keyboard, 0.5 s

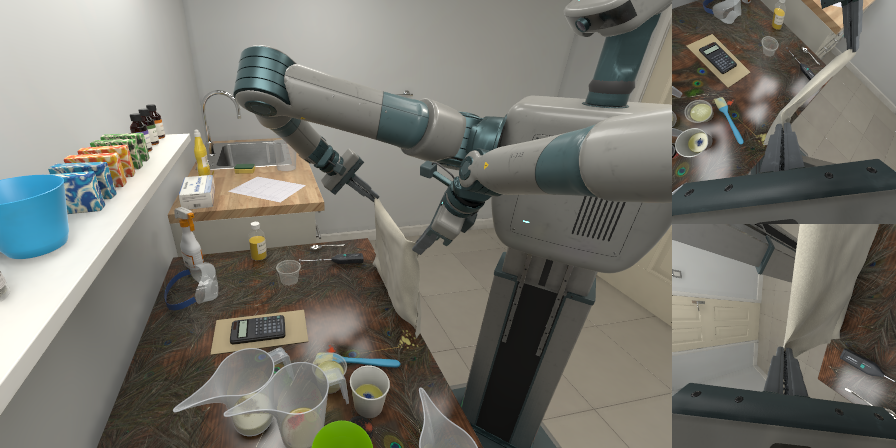R 117 433 1011, 71 66 24, -66 74 -12, 3. L 191 416 682, -24 85 47, 46 -33 82, 3. Camera 1508, 0 46 89, 100 0 0

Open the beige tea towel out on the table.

R> a56 f42 s7 z2 L> a55 f41 s7 k2 e3 j5 z2
